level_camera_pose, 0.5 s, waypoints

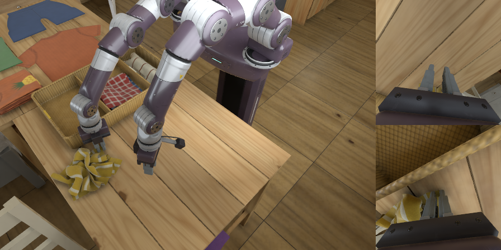R -337 817 522, -4 100 -4, 88 6 47, 10. L -126 736 394, -10 99 -9, -19 -11 -98, 24. Base. Camera 831, 0 79 61, 100 1 0
R416704381496600496588506547010 L469684348490599491481489402024 B500500500

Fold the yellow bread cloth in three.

R415705380496600496588506547000 L468684348490599491481489402024
